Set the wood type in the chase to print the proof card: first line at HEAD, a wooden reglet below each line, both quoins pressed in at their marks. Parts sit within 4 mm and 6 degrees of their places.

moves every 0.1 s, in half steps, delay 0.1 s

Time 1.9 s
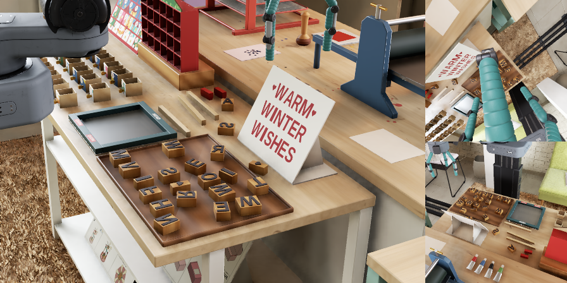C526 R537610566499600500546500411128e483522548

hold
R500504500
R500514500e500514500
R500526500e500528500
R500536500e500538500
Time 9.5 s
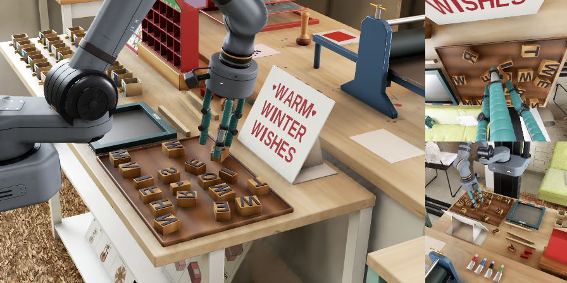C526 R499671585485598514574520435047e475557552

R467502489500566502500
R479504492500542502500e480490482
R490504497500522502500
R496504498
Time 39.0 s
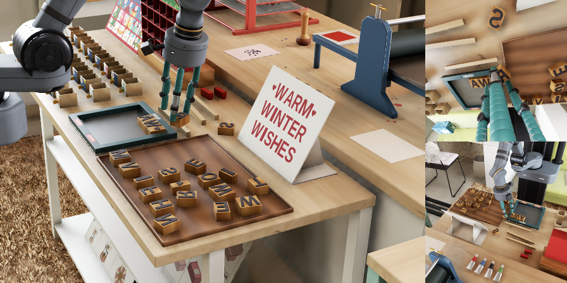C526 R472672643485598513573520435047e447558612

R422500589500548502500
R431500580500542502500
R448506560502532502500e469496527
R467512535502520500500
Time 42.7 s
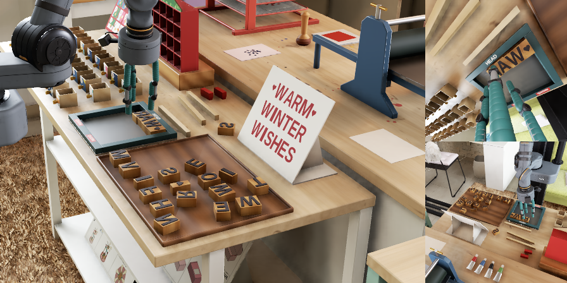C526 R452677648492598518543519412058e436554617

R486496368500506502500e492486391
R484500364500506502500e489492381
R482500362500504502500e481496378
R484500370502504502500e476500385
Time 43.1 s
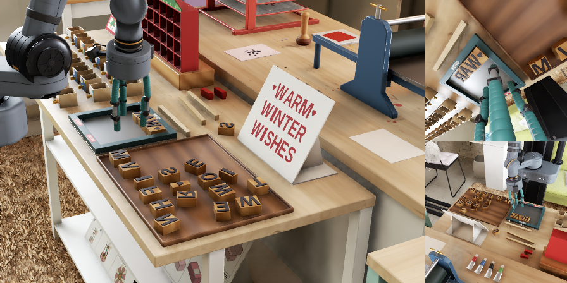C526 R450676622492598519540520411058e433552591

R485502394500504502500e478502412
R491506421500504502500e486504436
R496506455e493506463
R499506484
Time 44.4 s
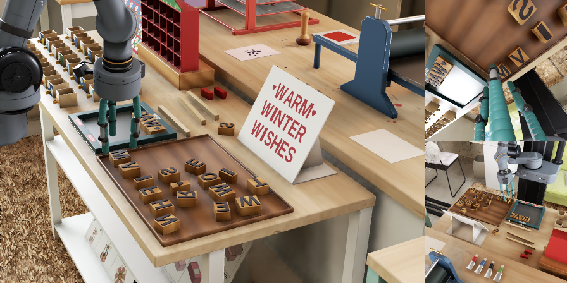C526 R447678604492598519538521410058e429554576

R500516500e504512498
R500518500
R500514500
R500510500
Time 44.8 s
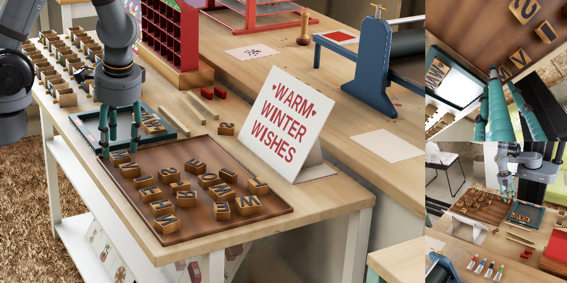C526 R447682604492598519538521410058e431556577

R500506500500498500487
hold
hold
hold
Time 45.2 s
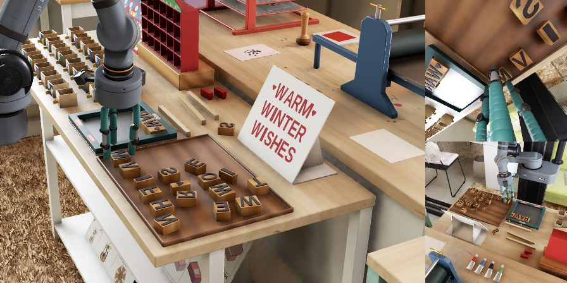C526 R447683604491598519539521410048e432557577

R500498500500502500494e491502493
R500492500
R498482502
R501470512
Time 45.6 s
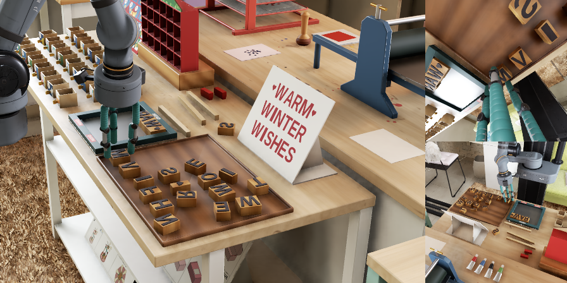C526 R447681604492598519538521410047e429556576

R501462528500498500505
R502464562500496500500
R503470597500496500500e498498544
R505482623500496500500
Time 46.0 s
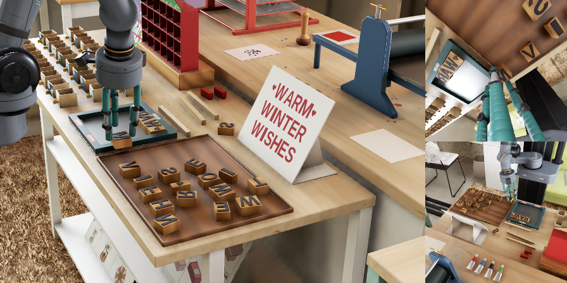C526 R448672621492598518540520411047e427554581

R504492635502496500500
R504498639502496500500
R504500637502496500500
R504500633502496500500
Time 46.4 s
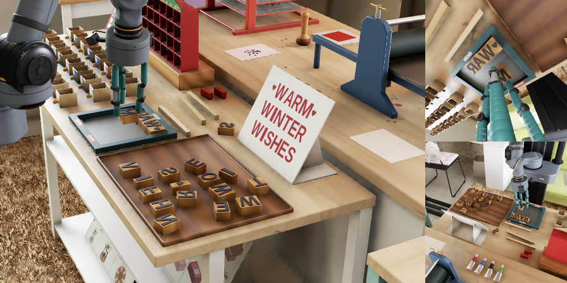C526 R449672647490598518543520412047e432557601

R505500623502496500500
R503506597
R502512564502498498500
R501510532
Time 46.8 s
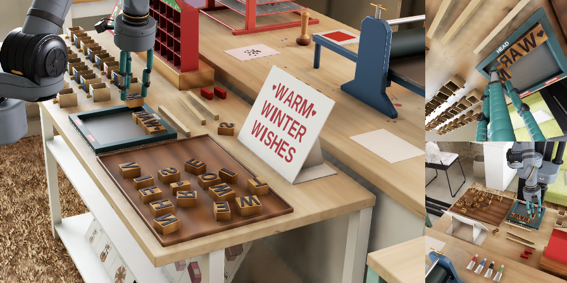C526 R449674669490598517545520413047e435562617

R503508510
R502506500
hold
hold
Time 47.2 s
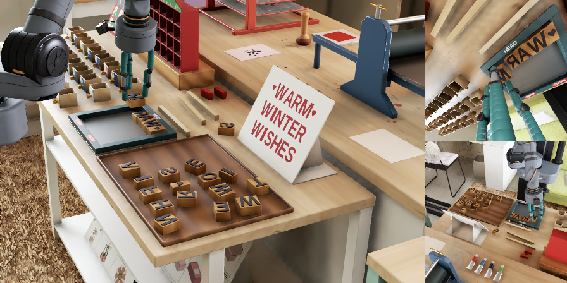C526 R450675670490598518545521413047e435563618

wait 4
R500500498
hold
hold
hold
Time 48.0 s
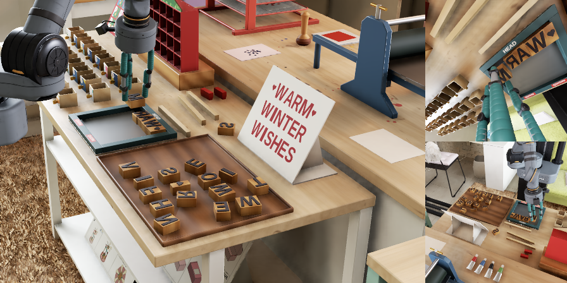C526 R450675670490598518545521413047e435563618

R502504500
R504508498500500498500
R504514498
R500520498
R500524500
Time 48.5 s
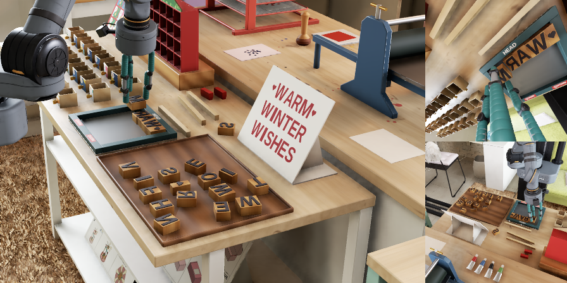C526 R450677669491598518545520413047e436564619

R500524500
R500518498
R500510498
R502504496
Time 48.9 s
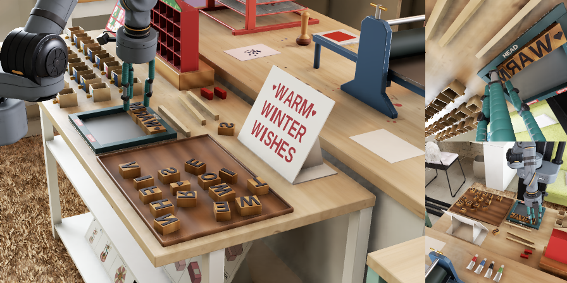C526 R450682669491598518545520413047e437566621

R503502494
R502502496
hold
R502504498
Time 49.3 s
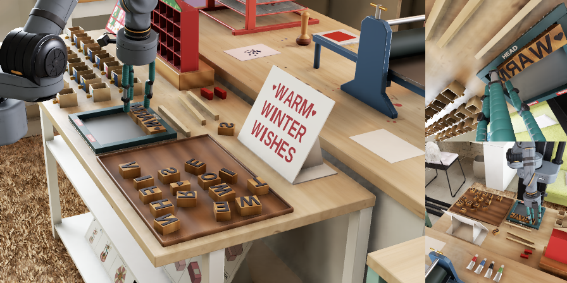C526 R451682669491598518545521413047e437566621

hold
hold
hold
R500500496500500500515
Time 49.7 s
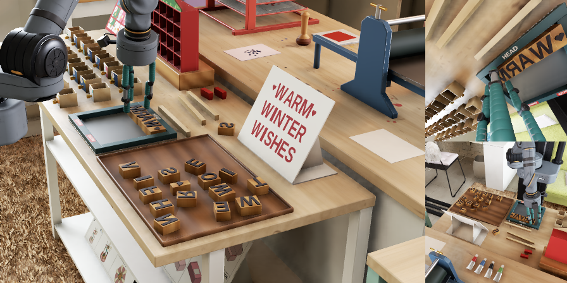C526 R451683669491598518545521413047e438567621

R500500496500500500506
hold
hold
R500496500500502500500
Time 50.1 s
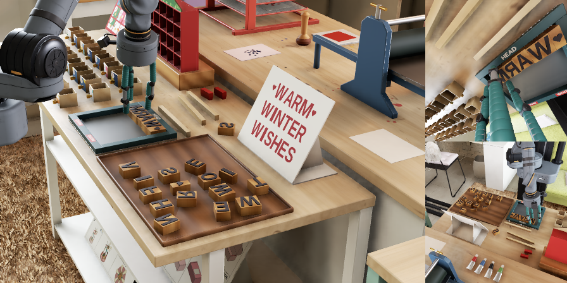C526 R451683668491598518545521413053e438567620

R502490498500504500500
R505482490500510500505
R508476479500518500500
R513476463500534500500
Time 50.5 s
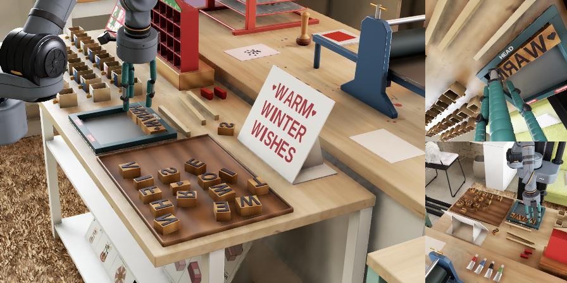C526 R452678665493598520535521409058e436564617

R519482445500550500500
R527490426500566500500e487480443
R534496411500580502500e489482439
R539500397500592502500e489480439
